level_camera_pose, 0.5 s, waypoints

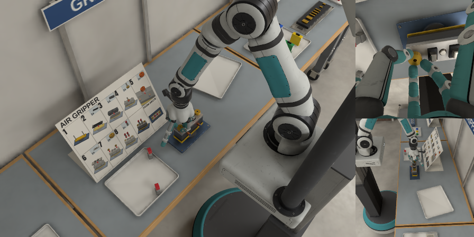R 16 1101 748, -1 100 0, 96 0 -29, 20, tips 0 -18 147, 109 -35 133, 11 14 147, -13 13 148, -111 -36 131. Base. Camera 1217, 0 81 58, 100 -1 0
R504775437499600500596500471020t500500500i500500500m500500500r500500500l500500500 B500500500

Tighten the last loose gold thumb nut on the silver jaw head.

R504775437500600500598500482011t500503499i503499497m495495497r502495498l499499499 B500499500
